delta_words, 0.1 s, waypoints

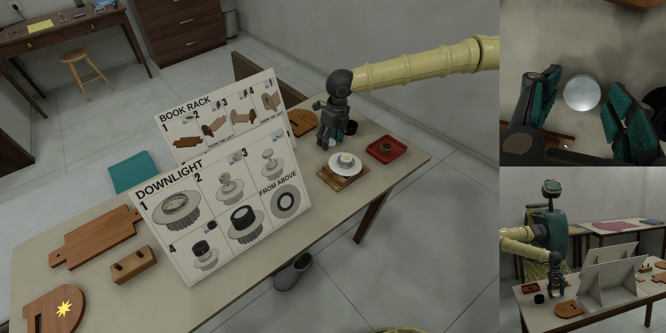R 232 659 675, 0 100 0, 84 0 54, 61. Camera 680, -8 75 65, 99 11 0

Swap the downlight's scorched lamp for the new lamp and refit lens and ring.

R down 1 near 1 cw 1
